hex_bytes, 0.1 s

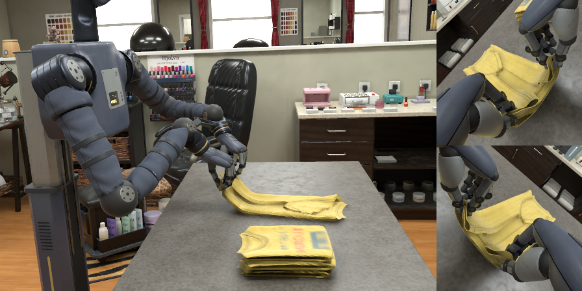R -10 450 1408, 1 99 14, 99 -3 14, 1, tips 14 40 125, 18 55 127, 4 57 125, -13 49 121, -28 51 109. L 25 452 1522, -7 99 -13, -75 4 67, 0, tips 13 -41 124, 21 -51 126, 4 -54 124, -13 -47 122, -27 -49 109. Base. Camera 543, -1 23 97, 100 4 0

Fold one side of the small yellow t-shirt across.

7EF8397A381F80E804FFF8008008008008008008008008008008008008008008007F67C27A37D680F7FAFFF800800800800800800800800800800800800800800800800800800
